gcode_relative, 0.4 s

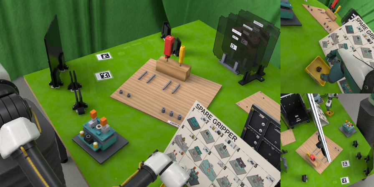R 430 -429 101, 0 0 -100, 84 54 0, 52, tips 15 14 125, 24 81 126, 6 81 126, -10 40 66, -21 39 60. Base. Camera -83 -826 1088, 49 57 -66, 78 -63 3

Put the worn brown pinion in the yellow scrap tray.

G91 G1 X-29.8 Y12.0 Z33.6 A-0.1 B-0.1 C0.0 S70.0
